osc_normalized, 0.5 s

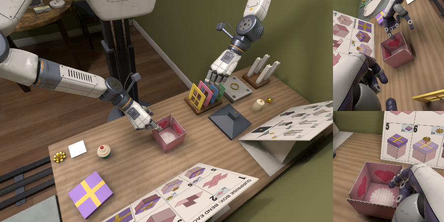R 466 -56 101, 3 62 -79, 100 -3 1, 48, tips 15 4 124, 15 90 125, 6 44 74, -10 40 66, -21 39 60. L 471 206 220, 0 0 -100, -25 97 0, 15, tips 17 -25 106, 17 -68 108, 6 -44 74, -10 -40 66, -22 -39 60. Camera 796 -249 687, -48 36 -80, 50 86 8

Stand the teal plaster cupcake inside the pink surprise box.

[0.008, -0.393, 0.250, 0.123, -0.013, 0.062, -0.01, 0.000, 0.000, 0.000, 0.000, 0.000, 0.000, 0.000, 0.000, 0.000, 0.000, 0.000, 0.000, 0.000, 0.000, 0.000, 0.001, 0.002, -0.001, -0.001, 0.000, 0.007, 0.67, 0.000, 0.000, 0.000, 0.000, 0.000, 0.000, 0.000, 0.000, 0.000, 0.000, 0.000, 0.000, 0.000, 0.000, 0.000]
